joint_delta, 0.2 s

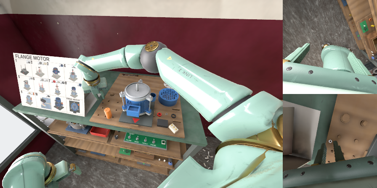R joints 107 7 -116 57 -101 84 -139, 637 -87 915, 13 -4 -99, -30 -95 0, 21. L joints 14 -2 -8 112 69 -159 78, 402 191 749, 0 0 -100, 0 -100 0, 110. Torso joints 283. Base. Head -34 43. Camera 158 -46 1324, 61 -41 -68, -56 -83 0

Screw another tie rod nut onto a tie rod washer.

R480495498484497485501500 B500500500
